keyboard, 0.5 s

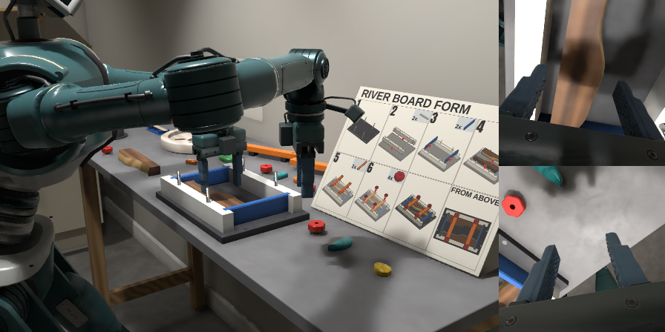R 92 314 905, 0 100 0, 4 0 -100, 50. L -70 383 1124, 0 100 0, 84 0 55, 71. Base. Camera 456, -1 29 96, 100 2 0

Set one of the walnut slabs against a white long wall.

L> a19 r6 w4 z39
